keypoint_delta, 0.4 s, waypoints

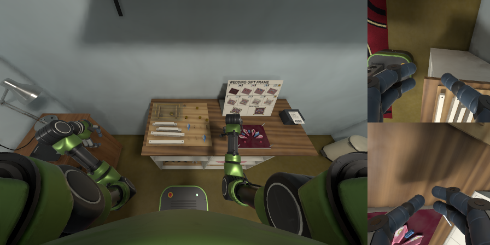R 320 810 412, 7 90 42, -38 -37 85, 10, tips 0 -14 146, 12 13 146, -12 13 147. L -469 622 275, 0 100 0, -1 0 100, 34, tips 0 26 145, 12 -25 146, -12 -25 146. Base. Head 0 57. Camera 1685, 0 85 53, 100 0 0

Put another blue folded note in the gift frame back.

R422489532497511441472532408t500500500i500500500m500500500 L500500500500500504500500495t500500500i500500500m500500500 B500500500
